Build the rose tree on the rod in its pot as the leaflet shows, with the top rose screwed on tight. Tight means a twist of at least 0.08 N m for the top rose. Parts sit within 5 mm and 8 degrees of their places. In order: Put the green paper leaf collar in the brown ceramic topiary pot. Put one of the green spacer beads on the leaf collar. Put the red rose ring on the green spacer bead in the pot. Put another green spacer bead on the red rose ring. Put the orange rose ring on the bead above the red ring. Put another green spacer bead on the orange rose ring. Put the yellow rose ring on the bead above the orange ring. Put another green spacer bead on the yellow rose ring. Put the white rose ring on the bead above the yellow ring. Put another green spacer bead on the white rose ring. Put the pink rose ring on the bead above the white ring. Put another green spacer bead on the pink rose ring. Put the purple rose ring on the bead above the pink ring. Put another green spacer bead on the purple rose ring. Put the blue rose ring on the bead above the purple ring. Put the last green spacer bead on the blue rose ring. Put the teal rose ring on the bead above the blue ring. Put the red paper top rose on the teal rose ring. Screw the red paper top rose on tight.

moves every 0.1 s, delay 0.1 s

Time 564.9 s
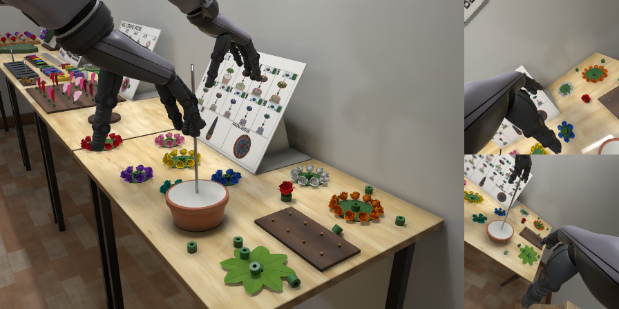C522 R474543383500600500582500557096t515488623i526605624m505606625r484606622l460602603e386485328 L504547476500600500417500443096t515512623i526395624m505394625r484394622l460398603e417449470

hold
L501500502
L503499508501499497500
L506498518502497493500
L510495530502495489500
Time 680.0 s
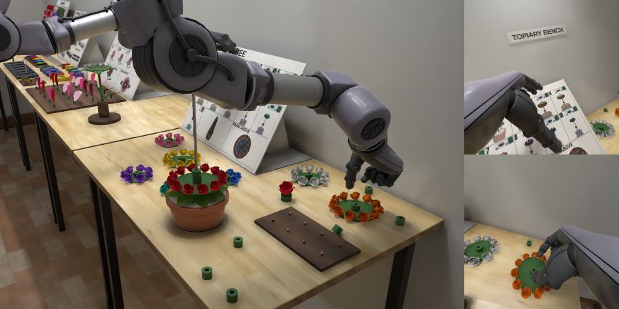C522 R569593449481593532590503544016t515525624i522568626m505544574r489540566l473538560e485521396 L494548524565575485426556463096t515512623i526395624m505394625r484394622l460398603e385524469

hold
hold
hold
R501510501
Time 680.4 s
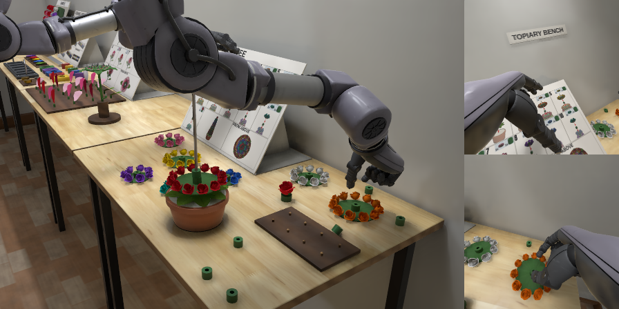C522 R569594449481593532590503544016t515525624i522568626m505544574r489540566l473538560e485521396 L494548524565575485426556463096t515512623i526395624m505394625r484394622l460398603e385524469

R502520503
R503521503
R503519501
R501516500
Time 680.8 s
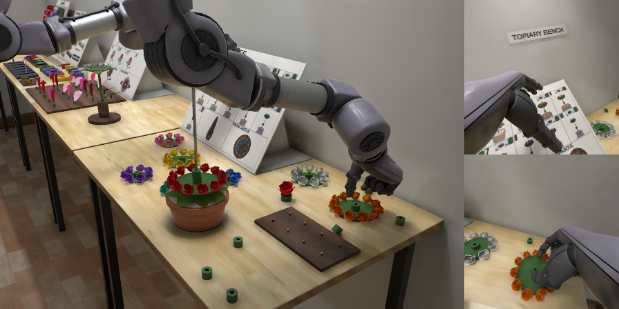C522 R570602450481593532590503544016t515525624i522568626m505544574r489540566l473538560e490519401 L494548524565575485426556463096t515512623i526395624m505394625r484394622l460398603e385524469

R500512501
R500510501
R500509500
hold
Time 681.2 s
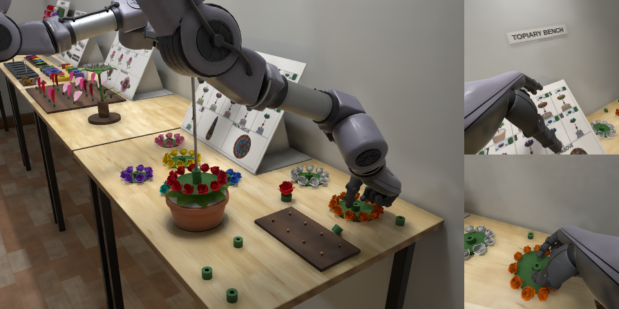C522 R570607450481593532590503544016t515525624i522568626m505544574r489540566l473538560e493517404 L494548524565575485426556463096t515512623i526395624m505394625r484394622l460398603e385524469

R500502500
hold
hold
R500501500
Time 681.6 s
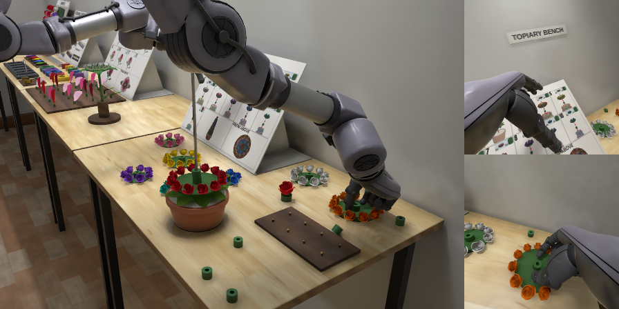C522 R570608450481593532590503544016t515525624i522568626m505544574r489540566l473538560e494516404 L494548524565575485426556463096t515512623i526395624m505394625r484394622l460398603e385524469

R500502500
hold
hold
hold
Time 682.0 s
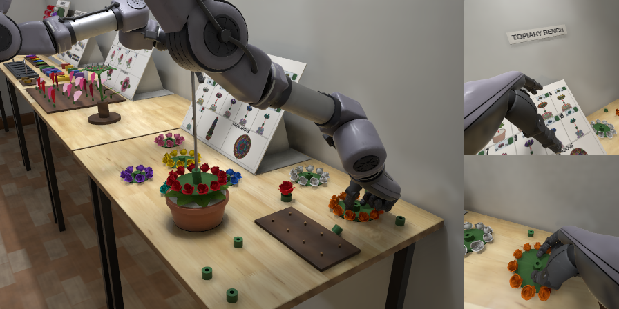C522 R570608450481593532590503544016t515525624i522568626m505544574r489540566l473538560e494516405 L494548524565575485426556463096t515512623i526395624m505394625r484394622l460398603e385524469

Rt500504500i500496500
Rt500505500i500495500
Rt500505500i500495500
Rt500504500i500495500
Rt500503500i500495500
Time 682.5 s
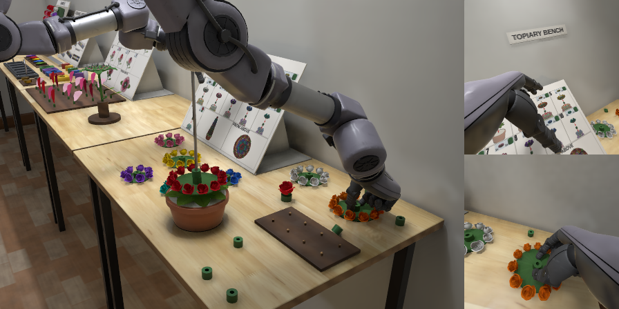C522 R570608450481593532590503544008t515530624i522562626m505544574r489540566l473538560e494516405 L494548524565575485426556463096t515512623i526395624m505394625r484394622l460398603e385524469

Rt500503500i500495500
Rt500504500i500494500
Rt500501500i500498499
Rt500505499i499494498m500500499r500500499l500500499
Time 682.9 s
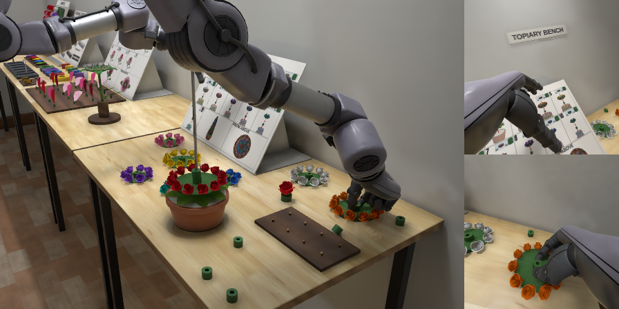C522 R570608450481593532590503544004t515532625i521559626m505544574r489540566l473538560e494516405 L494548524565575485426556463096t515512623i526395624m505394625r484394622l460398603e385524469

Rt501509497i499491496m500500497r500500497l500500497
Rt501511496i499489495
Ri499489496m500500497r500500497
Rt502512497i499489496m500500497r500500497l500500498
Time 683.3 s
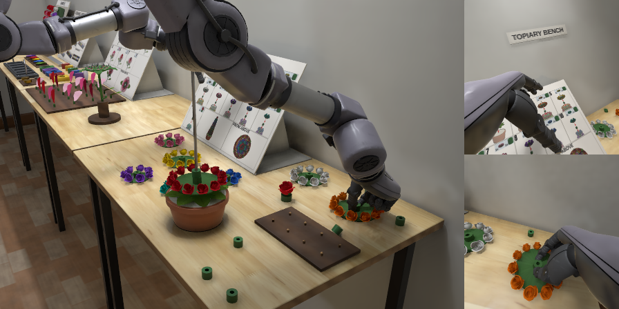C522 R570608450481593532590503544003t514533624i521558625m505544571r489540563l473538557e494516405 L494548524565575485426556463096t515512623i526395624m505394625r484394622l460398603e385524469

Rm500500497l500500498
Rt503511497m500500497r500500497l500500498
Ri499488496m500500497r500501497l500500498
hold
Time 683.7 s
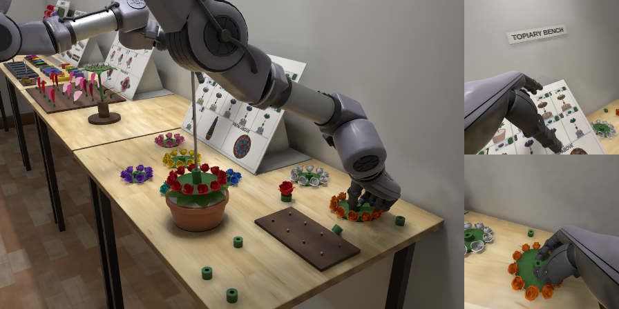C522 R570608450481593532590503544002t514534624i521558625m505544567r489540559l473538554e494516405 L494548524565575485426556463096t515512623i526395624m505394625r484394622l460398603e385524469

Rm500500497r500501498l500501498
hold
hold
R500498500m500501498r500501499l500501499
R500494499
